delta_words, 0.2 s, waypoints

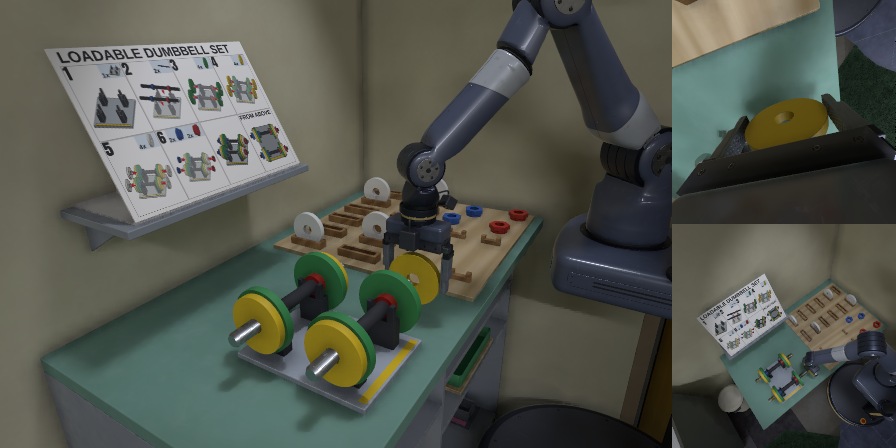R 138 436 799, -1 100 -1, 82 1 -57, 104. Base. Camera 517, -1 37 93, 100 3 0

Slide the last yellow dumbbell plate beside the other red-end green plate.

R left 4 up 2 near 6 tipaway 0 close 10 B500500500
